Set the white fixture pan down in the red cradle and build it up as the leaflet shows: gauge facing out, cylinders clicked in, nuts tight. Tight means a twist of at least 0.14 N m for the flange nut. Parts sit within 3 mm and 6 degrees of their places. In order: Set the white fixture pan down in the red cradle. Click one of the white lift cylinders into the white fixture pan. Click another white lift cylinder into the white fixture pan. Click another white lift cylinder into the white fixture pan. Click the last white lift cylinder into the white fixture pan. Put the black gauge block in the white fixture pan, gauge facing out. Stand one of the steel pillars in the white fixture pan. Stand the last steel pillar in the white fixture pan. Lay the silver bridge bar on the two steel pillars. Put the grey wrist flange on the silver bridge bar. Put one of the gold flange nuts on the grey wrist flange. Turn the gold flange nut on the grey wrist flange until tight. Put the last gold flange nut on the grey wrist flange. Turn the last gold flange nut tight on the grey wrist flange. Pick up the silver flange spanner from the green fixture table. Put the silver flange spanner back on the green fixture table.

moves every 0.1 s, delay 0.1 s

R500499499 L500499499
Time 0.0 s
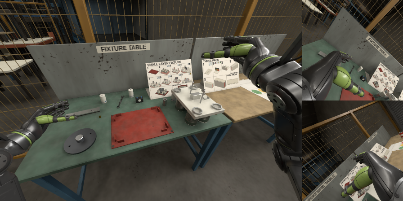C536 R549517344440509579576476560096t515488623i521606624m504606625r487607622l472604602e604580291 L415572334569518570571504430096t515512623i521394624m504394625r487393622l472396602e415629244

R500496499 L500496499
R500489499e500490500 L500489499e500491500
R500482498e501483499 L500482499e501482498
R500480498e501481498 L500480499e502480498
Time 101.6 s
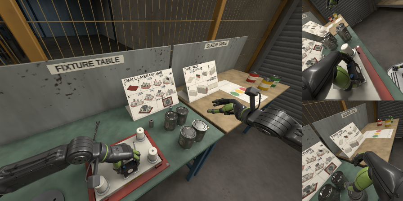C536 R573585354439557555567500574061t515509624i524585625m506584625r490540566l479539560e630571248 L474625304513599493414508450054t515487625i523419625m506418625r490457556l478458551e378588266

L499503498
L499501498
L498500498
L497499499500500501500t504457486
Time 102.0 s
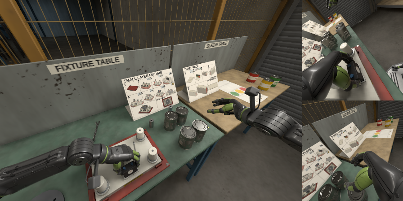C536 R573585354439557555567500574061t515509624i524585625m506584625r490540566l479539560e630571248 L474627303513599492414508449054t515487625i523419625m506418625r490457556l478458551e378589265

L498499499499500502500
L499500499498501503500
L500500500498501505500
L500500501498500504500
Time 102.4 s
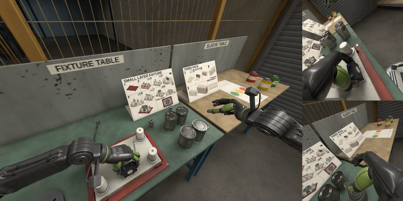C536 R573585354439557555567500574061t515509624i524585625m506584625r490540566l479539560e630571248 L474627303511599491414505450054t515486624i523418625m506418625r490457556l478458551e378589266

L499499501499499502500
L499499501501499501500
L499499500502499501500
L500499499504499502500
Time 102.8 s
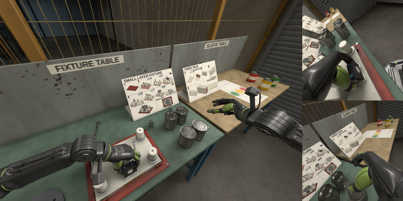C536 R573585354439557555567500574061t515509624i524585625m506584625r490540566l479539560e630571248 L474627304507599490414500449054t516487624i523418625m506418625r490457556l478458551e380590268

L501499498505500503500
L501499497506500503500
L501499497506500503500
L501500497505500503500
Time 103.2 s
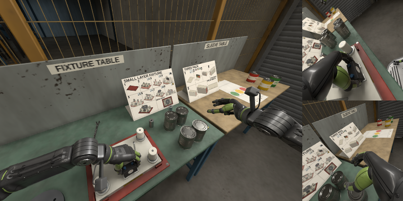C536 R573585354439557555567500574061t515509624i524585625m506584625r490540566l479539560e630571248 L474628304503600496415501448054t516487624i523418625m506418625r490457556l478458551e381591269

L501500498504500502500
L500501498
L500502498
L500502498499500500500
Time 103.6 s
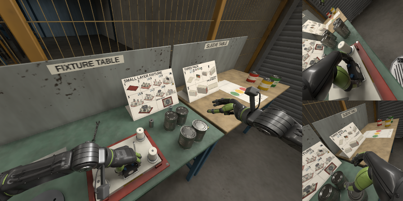C536 R573585354439557555567500574061t515509624i524585625m506584625r490540566l479539560e630571248 L475628303500600502415501448054t516487624i523418625m506418625r490457556l478458551e382592269

hold
hold
L499500499
L499502499
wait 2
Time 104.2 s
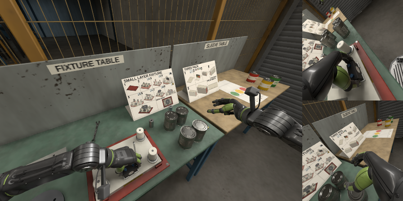C536 R573585354439557555567500574061t515509624i524585625m506584625r490540566l479539560e630571248 L475629303500600501415500448054t516487624i523418625m506418625r490457556l478458551e382593269

hold
L499501499t501477496i499512499m500512498
L500499499t500499500i500500501m500501500
Lt500502500i500498500m500498500
Lt500503500i500496500m500496500
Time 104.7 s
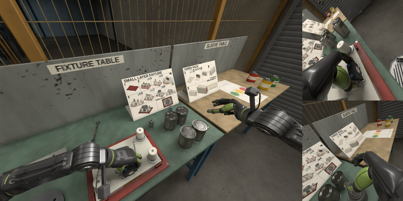C536 R573585354439557555567500574061t515509624i524585625m506584625r490540566l479539560e630571248 L475629303500600501415500448057t515489624i523417626m506417626r490457556l478458551e382593269

Lt500511499i500490499m500490499r500501502l500501501
Lt500512499i500489499m500490499r500503504l501502505
Lt500507500i500496500m500496500r500501505l500501504
L499497499t500500501i500501500m500501500r500501503l501502504
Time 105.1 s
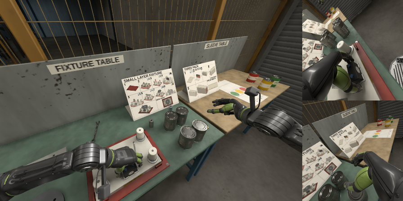C536 R573585354439557555567500574061t515509624i524585625m506584625r490540566l479539560e630571248 L475629303500600501415500448078t515500624i523407625m506407625r490459559l478460554e382593269

L499488499t500497500r500500502l501501504
L500476500t500497500r500500502l501501504
L503465505r500500502l500499503
L508460511r500500502l500500501
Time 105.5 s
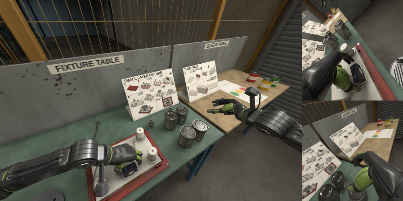C536 R573585354439557555567500574061t515509624i524585625m506584625r490540566l479539560e630571248 L475622304500600501415500448073t515497624i523409625m506409625r490459562l479461558e382591271

L515463520r500500502l500500501
L521470527r500500502
L525481532
L527490535r500501501
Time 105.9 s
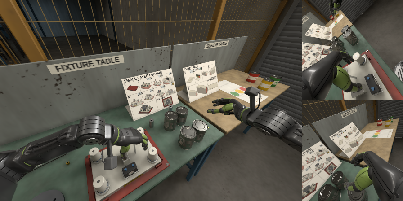C536 R573585354439557555567500574061t515509624i524585625m506584625r490540566l479539560e630571248 L483608313500600501414501448073t515497624i523409625m506409625r490459565l478461560e390587285

L528496536501500500500r500501501
L526498534
L521500527
L514500519
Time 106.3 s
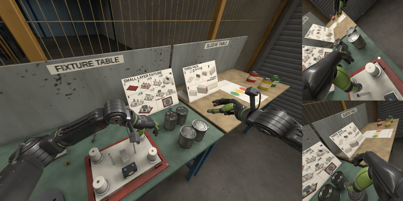C536 R573585354439557555567500574061t515509624i524585625m506584625r490540566l479539560e629571248 L494606329500600501414500448073t515497624i523409625m506409625r490460566l478461560e405587296

L506499510
hold
L499499499
hold
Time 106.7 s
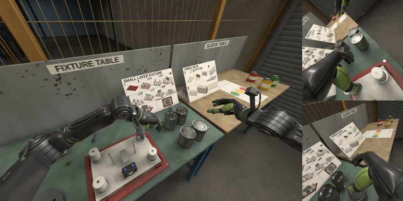C536 R573585354439557555567500574061t515509624i524585625m506584625r490540566l479539560e629571248 L497606333500600501414501448073t515497624i523409625m506409625r490460566l478461560e409586299

B500500501
B502496510
B506489527
B511482544
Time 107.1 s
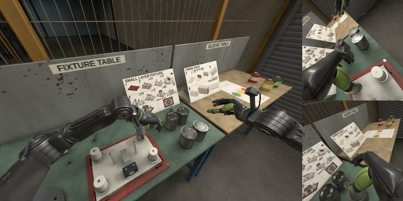C536 R573585354439557555567500574061t515509624i524585625m506584625r490540566l479539560e630571247 L498606333500600501414501448073t515497624i523409625m506409625r490460566l479461560e410587301

B514478555
B515477559
B514478557
B512482547
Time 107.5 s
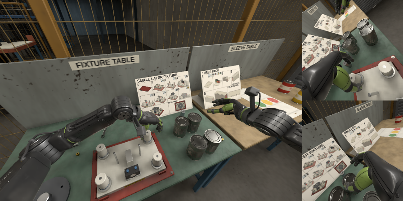C537 R573586354439557555567500574061t515509624i524585625m506584625r490540566l479539560e628571244 L497607333500600501414501448073t515497624i523409625m506409625r490460566l479461560e409587300

B508487532
B503494514
hold
hold
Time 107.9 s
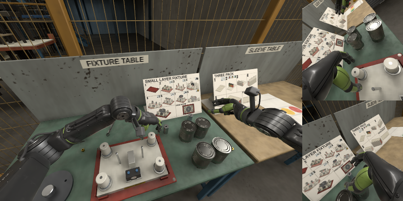C537 R573586354439557555567500574061t515509624i524585625m506584625r490540566l479539560e629571247 L497607332500600501415501448073t515497624i523409625m506409625r490460566l479461560e408587298

hold
hold
hold
hold
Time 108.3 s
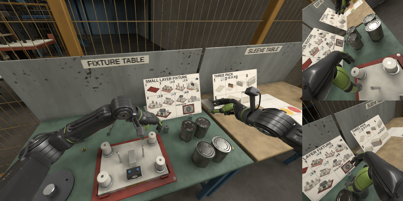C536 R573585354439557555567500574061t515509624i524585625m506584625r490540566l479539560e630571248 L498606333500600501414501448073t515497624i523409625m506409625r490460566l479461560e409587299

hold
hold
hold
L503499507496498497500t500499500i500501500
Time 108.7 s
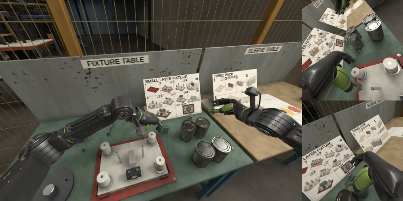C536 R573585354439557555567500574061t515509624i524585625m506584625r490540566l479539560e630571248 L497606333500600501414501448073t515497624i523409625m506409625r490460566l479461560e409587299

L507499516492495495500t500491500i500504500m500504500r500500499l500500499
L510500523489493493500t500495500i500505500m500505500r500499500l501500500
L512499527488492491500t500495500i500505500m500505500
L512499529488492490500t500497500i500505500m500505500r500500501
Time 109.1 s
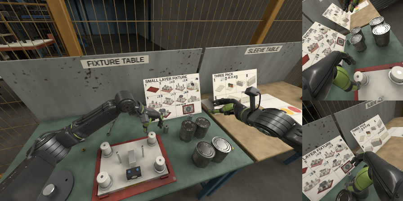C536 R573585354439557555567500574061t515509624i524585625m506584625r490540566l479539560e629571248 L501607340509599488419500442063t515491624i523414625m506413625r490460565l479461559e413587301

L512500529488491489500t500491500i500504500r500500499l500500499
L511503528488491488500t501482498i500508500m500508499r500500497l500500498
L510506525488491488500t500496500i500503500m500503500r499500500l500499500
L509512522489491489500t499507500i500499500m500499500r500500502l500500501
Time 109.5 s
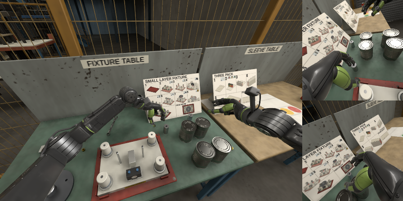C537 R573585354439557555567500574061t515509624i524585625m506584625r490540566l479539560e629571248 L508607353528592472427501432043t516479624i523421625m506420625r490460564l479461558e421589303

L508518520489492488500m500497501r500500502
L507522519489492487500
L506523516490491488500t500502500
L505520513492492490500
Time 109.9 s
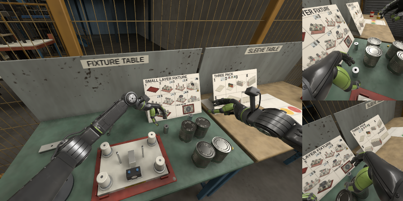C537 R573585354439557555567500574061t515509624i524585625m506584625r490540566l479539560e629571247 L512615362548579461436500423056t515489624i523418625m506418625r490460566l479461560e429593303

L503515509494495492500
L501508504497497496500
hold
hold
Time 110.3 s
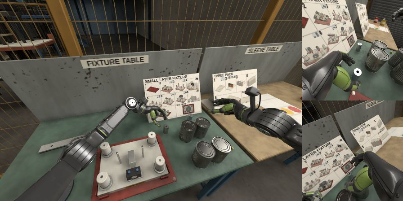C537 R573585354439557555567500574061t515509624i524585625m506584625r490540566l479539560e629571247 L514621365558570458442500419056t515489624i523418625m506418625r490460566l479461560e433597301

hold
L505506499
L511514498
L512518496
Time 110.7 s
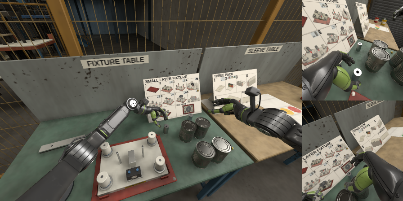C536 R573585354439557555567500574061t515509624i524585625m506584625r490540566l479539560e630571247 L516623365558571459442500419056t515489624i523418625m506418625r490460566l479461560e434597301

L509518496
L507516495
L505513495
L503507496
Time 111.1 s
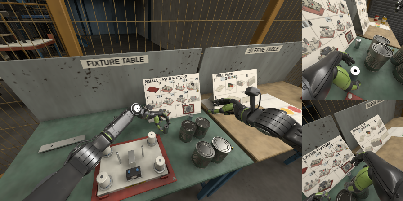C537 R573585354439557555567500574061t515509624i524585625m506584625r490540566l479539560e629571247 L520631364557571459442500419056t515489624i523418625m506418625r490460566l479461560e438600300

hold
hold
L499499499t500494500i500505500m500505500
hold
Li500505500m500505500
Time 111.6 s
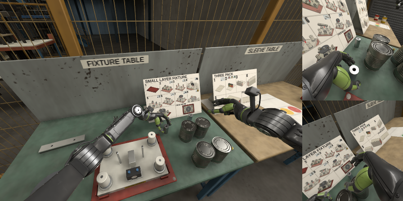C537 R573585354439557555567500574061t515509624i524585625m506584625r490540566l479539560e629571248 L521632363557571459442500419054t515488624i523419625m506419625r490460566l479461560e439601299

Lt500496500i500505500m500505500
Lt500496500i500505500m500505500
Li500505500m500505500
Lt500496500i500505500m500505500
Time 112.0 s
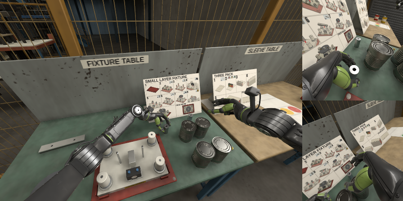C537 R573585354439557555567500574061t515509624i524585625m506584625r490540566l479539560e629571248 L521633363557571459442500419040t515481624i523426625m506426625r490460566l479461560e439601299

Lt500496500i500505500m500505500
Lt500496500i500505500m500505500
Lt500496500i500505500m500506500
Lt500496500i500505500m500500499
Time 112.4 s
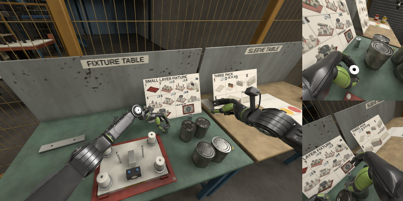C537 R573585354439557555567500574061t515509624i524585625m506584625r490540566l479539560e629571247 L521633363558571459442500419030t515477624i523433625m506431626r490460566l479461560e439601299

Lt500501500i500505500m500499499
Lt500496499i500502499m500504498
Lt501489497i499505498m500508498r500500498l500499498
Lr500500497l501500497
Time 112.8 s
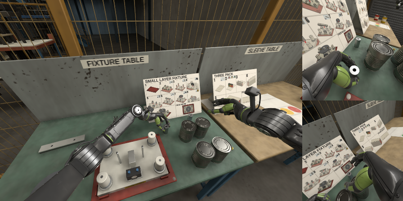C537 R573585354439557555567500574061t515509624i524585625m506584625r490540566l479539560e629571247 L521632363557571459442500419027t515476624i524436625m506433625r490460566l479461560e439601299

Lt501487497i499505498m500507498r500500497l501500497
Lt501487497i499506498r500500497l501499497
Lr500500497l501500498
L498497499m499507498r500500497l500500498
L498491499r500500497l500500498
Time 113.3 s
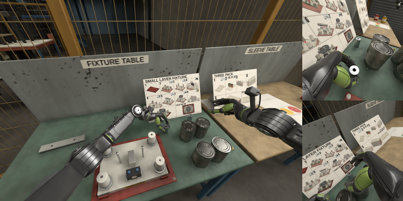C537 R573585354439557555567500574061t515509624i524585625m506584625r490540566l479539560e629571247 L521633363557571459442500419025t515475624i523436625m507434625r490460561l479460555e439601299

L499484499
L500476499t502486497m500508498r500499497l500499498
L499471499t502484496i500507498m500509497l500499498
L499472499t503482495m500510496
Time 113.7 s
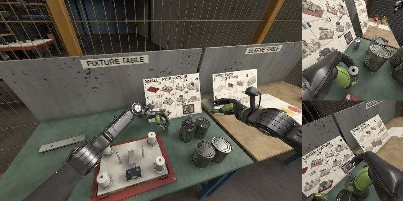C537 R573585354439557555567500574061t515509624i524585625m506584625r490540566l479539560e629571247 L521627363557571459442500419025t514475624i523436625m506434625r490460558l479460553e438600300

L499478499t503481495i499508498m500511496r499499499l500499499e496490506
L499488499t503480495i499509498
Lr500499499
L499498499
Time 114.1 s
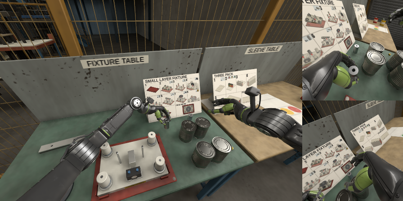C537 R573585354439557555567500574061t515509624i524585625m506584625r490540566l479539560e629571247 L521619363557571459442500419024t515474624i524436625m506434626r490458557l478459551e436597302

hold
L498496498
L495488493501500500500
L490478487501499500500
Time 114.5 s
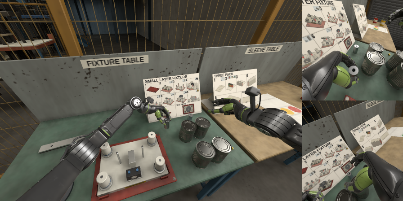C537 R573585354439557555567500574061t515509624i524585625m506584625r490540566l479539560e629571247 L520618363557571459442500419024t515474624i524437625m506434626r490458556l478458551e435597302

L485468481501498501500
L482462477501498501500
L480462473501498501500
L478467470500498501500
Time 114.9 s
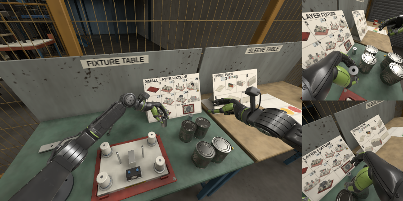C537 R573585354439557555567500574061t515509624i524585625m506584625r490540566l479539560e629571247 L514604354558573462444501417024t515474624i524437625m506434626r490458556l478458551e425596300

L475476466500498501500i498509497m499512495r499499500
L472485463501498501500
L470492460501498501500
L470497460500499501500
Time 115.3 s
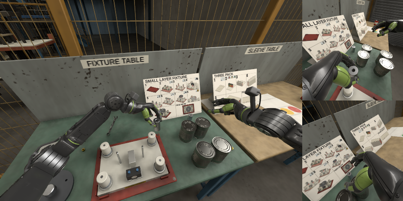C537 R573585354439557555567500574061t515509624i524585625m506584625r490540566l479539560e629571247 L503596339557575466448501415024t515474624i524437625m505434625r490457556l478458551e411596294

L470499460500499501500
L471498462500499501500
L477498469500499501500
L483499478
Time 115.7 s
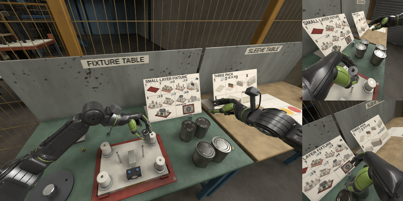C536 R573585354439557555567500574061t515509624i524585625m506584625r490540566l479539560e630571248 L491596323557576468450501413023t515474624i524437625m505434625r490457556l478458551e396597283

L491499488
hold
hold
hold
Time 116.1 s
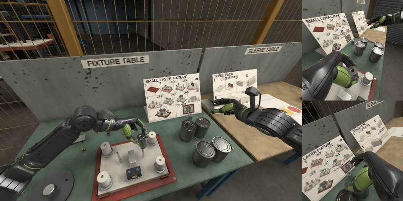C536 R573585354439557555567500574061t515509624i524585625m506584625r490540566l479539560e630571248 L488596319556576468450501413023t516474624i524438625m505434625r490457556l478458551e391597278

L500499500502500504500
L500500500504500507500
L501500500506500510500
L502500501508500512500
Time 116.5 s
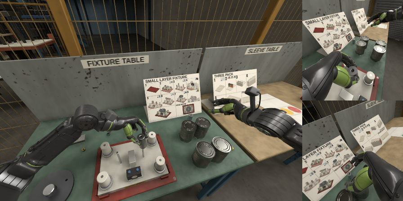C536 R573585354439557555567500574061t515509624i524585625m506584625r490540566l479539560e630571248 L488597319551581471450500413023t516474624i524438625m505434625r490457556l478458551e392596280

L502500501507500510500
L501500500505500507500t500481494i499507498m501512495
L500499499503500504500
hold
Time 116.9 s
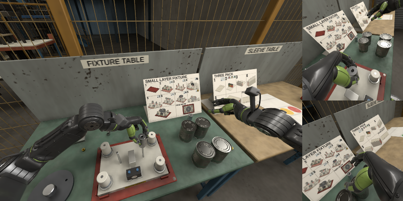C536 R573585354439557555567500574061t515509624i524585625m506584625r490540566l479539560e630571248 L489598320539590479450501413023t516474624i524438625m506434625r490457556l478458551e395593285

hold
hold
L498500498500500501500
L498502496501500502500
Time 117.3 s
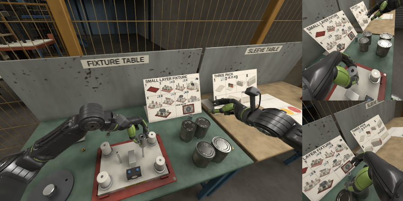C536 R573585354439557555567500574061t515509624i524585625m506584625r490540566l479539560e630571248 L489598320538590479450501413023t515474624i524438625m507434625r490457556l478458551e395593286

L499504497
L499506498
L499504499
hold
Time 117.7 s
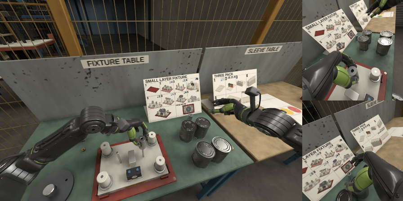C536 R573585354439557555567500574061t515509624i524585625m506584625r490540566l479539560e630571248 L489601319537591480450501413023t515474624i524438625m507434625r490457556l478458551e395594285

hold
hold
L499510499
L499523499
L498531498
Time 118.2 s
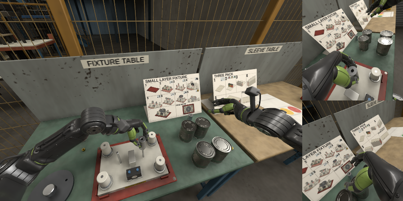C536 R573585354439557555567500574061t515509624i524585625m506584625r490540566l479539560e630571248 L489603319537591480450501413023t515474624i524438625m507434625r490457556l478458551e395595284

L498533498
L499531498t502481494i498506498
L499527498e497508488
L499519498e497504492
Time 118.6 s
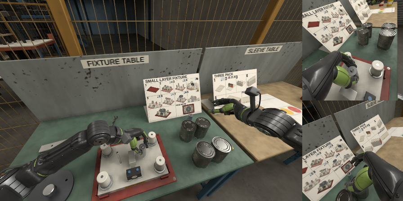C536 R573585354439557555567500574061t515509624i524585625m506584625r490540566l479539560e630571248 L489617319537591480450501413023t515474624i524438625m507434625r490457556l478458551e393601277

L499511498
L499505499
hold
hold
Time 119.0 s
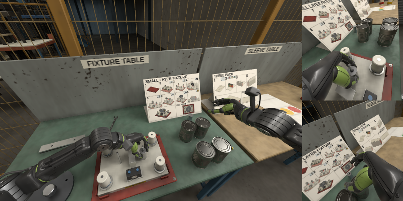C536 R573586354439557555567500574061t515509624i524585625m506584625r490540566l479539560e630571248 L489624319537591480450501413023t515473624i523438625m507433625r490457556l478458551e393602274

L499500499
L499501499t503482495m499514494
L499501498
hold
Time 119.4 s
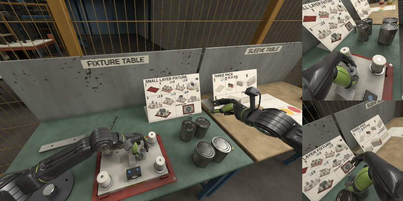C536 R573585354439557555567500574061t515509624i524585625m506584625r490540566l479539560e630571248 L489624320537591480450502413023t515474624i523438625m506434625r490457556l478458551e393603274

hold
Lt501490498i500503499m500507498
L499499498t499500500i500499500m500500501
Lt500502500i500498500m500498500
Lt500504500i500496500m500496500
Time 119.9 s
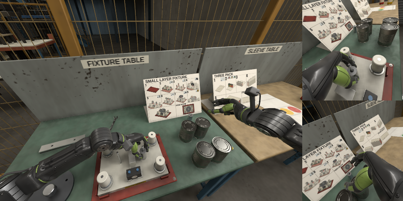C536 R573586354439557555567500574061t515509624i524585625m506584625r490540566l479539560e630571248 L489624319537591480450501413024t516474624i524437625m506433626r490457556l478458551e393602274

Lt500511500i500486500m500489499r500501502l500501501
Li500484500m500487499r501503503l501503503
Li500489500m500492500r500502506l501502505
Lm500498500r500501504l500501503
